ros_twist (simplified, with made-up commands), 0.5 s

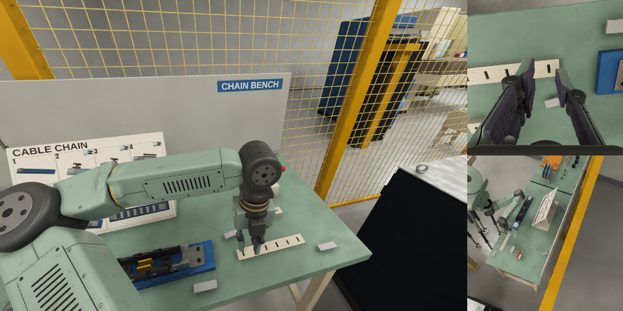R 469 -155 79, 0 3 -100, 20 98 3, 24. Base. Head -20 31. Camera 241 -31 501, 80 -29 -52, -34 -94 0

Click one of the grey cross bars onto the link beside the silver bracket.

twist: {linear: {x: -0.058, y: -0.263, z: -0.025}, angular: {x: -0.02, y: 0.01, z: -1.68}}
gripper: {position: 0.027}
cmd_vel: {linear: {x: 0.000, y: 0.000}, angular: {z: 0.000}}
head: {pan: 0.00, tilt: 0.00}
